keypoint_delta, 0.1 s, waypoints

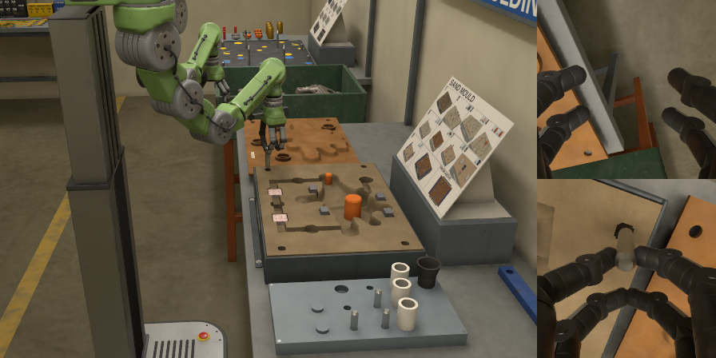R 13 734 1754, 0 100 0, -41 0 91, 9, tips 18 -12 145, 18 12 145, -18 5 142, -18 -4 142. L -210 696 2104, 0 100 0, -97 0 25, 63, tips 18 39 147, 18 -39 147, -18 -39 147, -18 39 146. Base. Camera 891, 0 43 90, 100 0 0

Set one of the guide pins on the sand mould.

R501505498495500507502500492t500531479i500455466m500463471r500536471 L500500499500499500500499500t500499500i500500500m500500500r500500500 B500500500
